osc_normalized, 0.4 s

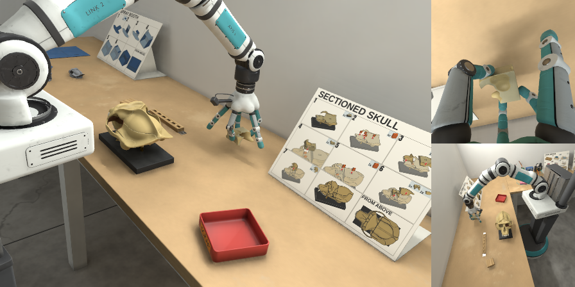R 699 -92 947, 1 -1 -100, 99 15 1, 66, tips 0 -39 146, 96 -31 142, 22 32 146, -27 37 147, -100 -32 140. Base. Camera -185 -714 1461, 69 56 -46, 67 -74 11

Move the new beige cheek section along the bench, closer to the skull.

[-0.312, -0.153, -0.012, 0.005, 0.000, -0.682, 0.35, 0.000, 0.000, 0.000, 0.000, 0.000, 0.000, 0.000, 0.000, 0.000, 0.013, -0.003, -0.007, 0.000, 0.000, 0.000, 0.000, 0.000, 0.000]
